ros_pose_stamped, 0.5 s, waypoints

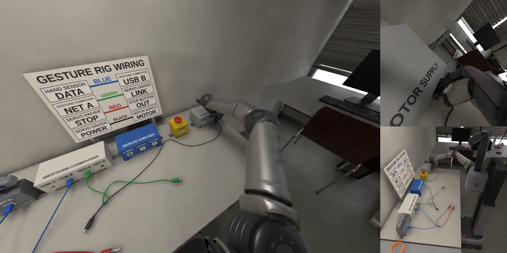R 552 -485 50, 6 0 -100, -7 -100 0, 8, tips 12 25 105, 20 44 105, 7 46 105, -8 36 46. Base. Camera 121 -44 558, 62 -37 -69, -51 -86 0
pose: {position: {x: 0.5522, y: -0.4848, z: 0.0497}, orientation: {x: 0.999, y: -0.035, z: 0.029, w: 0.001}}
gripper: {position: 0.0078}
thumb: {thumb_x: 0.0118, thumb_y: 0.0248, thumb_z: 0.1045}
index: {index_x: 0.0204, index_y: 0.0440, index_z: 0.1055}
middle: {middle_x: 0.0065, middle_y: 0.0462, middle_z: 0.1053}
ring: {ring_x: -0.0084, ring_y: 0.0364, ring_z: 0.0464}
base: {forward: 0.0000, left: 0.0000, turn_left: 0.000}

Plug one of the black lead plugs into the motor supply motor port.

pose: {position: {x: 0.5559, y: -0.4856, z: 0.0491}, orientation: {x: 0.999, y: -0.036, z: 0.029, w: 0.000}}
gripper: {position: 0.0000}
thumb: {thumb_x: 0.0182, thumb_y: 0.0503, thumb_z: 0.0945}
index: {index_x: 0.0172, index_y: 0.0329, index_z: 0.1006}
middle: {middle_x: 0.0046, middle_y: 0.0344, middle_z: 0.0989}
ring: {ring_x: -0.0083, ring_y: 0.0364, ring_z: 0.0463}
